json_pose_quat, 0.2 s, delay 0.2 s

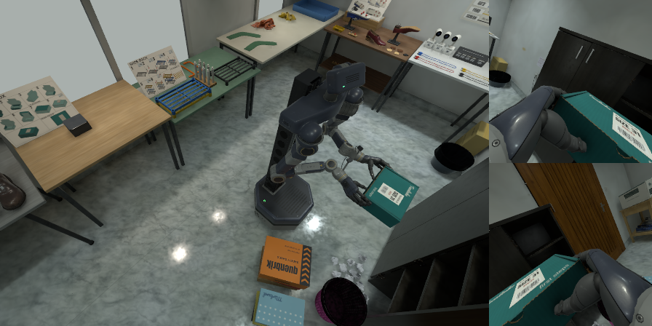R 454 -87 942, 86 41 -30, 49 -84 24, 96, tips 14 -4 125, 19 110 122, 4 106 125, -13 100 121, -28 99 105. L 454 101 940, 86 -40 -31, -48 -85 -23, 96, tips 14 4 125, 18 -110 122, 3 -107 125, -13 -103 122, -28 -98 106. Base. Camera 346 -994 1976, -38 46 -80, 72 69 5
{"right": {"position": [0.454, -0.087, 0.942], "rotation": [0.059, -0.759, -0.276, -0.587], "gripper": 0.096, "thumb": [0.014, -0.004, 0.125], "index": [0.019, 0.110, 0.122], "middle": [0.004, 0.106, 0.125], "ring": [-0.013, 0.100, 0.121], "little": [-0.028, 0.099, 0.105]}, "left": {"position": [0.454, 0.101, 0.940], "rotation": [0.054, 0.764, -0.270, 0.583], "gripper": 0.096, "thumb": [0.014, 0.004, 0.125], "index": [0.018, -0.110, 0.122], "middle": [0.003, -0.107, 0.125], "ring": [-0.013, -0.103, 0.122], "little": [-0.028, -0.098, 0.106]}, "base": [0.000, 0.000, 0.000]}

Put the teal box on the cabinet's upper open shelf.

{"right": {"position": [0.453, -0.083, 0.943], "rotation": [0.056, -0.756, -0.281, -0.588], "gripper": 0.082, "thumb": [0.015, 0.003, 0.126], "index": [0.021, 0.103, 0.125], "middle": [0.004, 0.104, 0.126], "ring": [-0.012, 0.100, 0.121], "little": [-0.028, 0.101, 0.104]}, "left": {"position": [0.453, 0.096, 0.942], "rotation": [0.052, 0.761, -0.276, 0.585], "gripper": 0.082, "thumb": [0.015, -0.003, 0.126], "index": [0.020, -0.097, 0.126], "middle": [0.004, -0.104, 0.125], "little": [-0.028, -0.099, 0.106]}, "base": [0.074, 0.028, -0.080]}
